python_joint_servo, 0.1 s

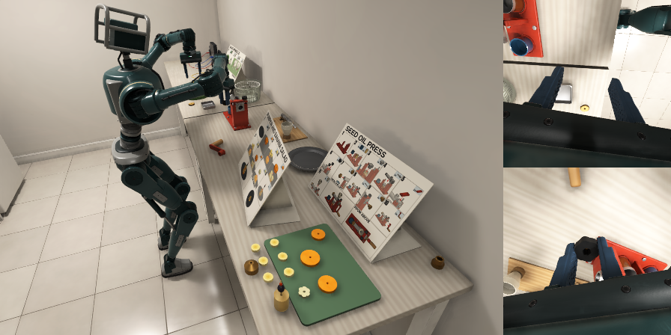R joints 106 26 -93 97 -75 92 -144, 442 -72 205, -1 0 -100, -56 83 0, 28. L joints 120 51 -88 118 119 -102 -30, 345 186 290, 0 0 -100, -98 20 0, 62. Torso joints 395. Base. Camera 82 -1529 785, 26 79 -55, 94 -35 -5
right.servo_j([1.851, 0.457, -1.630, 1.692, -1.307, 1.611, -2.509])
right.gripper.move(0.028)
left.servo_j([2.089, 0.884, -1.541, 2.068, 2.070, -1.783, -0.526])
left.gripper.move(0.062)
torso.move(0.395)
base.move(0.000, 0.000, 0.000)

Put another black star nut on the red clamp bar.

right.servo_j([1.851, 0.327, -1.638, 1.527, -1.306, 1.606, -2.590])
right.gripper.move(0.022)
left.servo_j([2.088, 0.884, -1.541, 2.068, 2.071, -1.783, -0.527])
